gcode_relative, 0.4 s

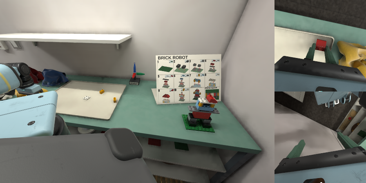R 270 -310 326, 0 0 -100, 0 100 0, 110. L -99 790 29, -1 -1 -100, -75 66 1, 31. Base. Head 60 33. Camera 178 78 427, 41 73 -55, 87 -49 0

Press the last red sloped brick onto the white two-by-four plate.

T2 G91 G1 X14.4 Y-11.2 Z37.0 A0.0 B0.0 C-0.5 S0.2
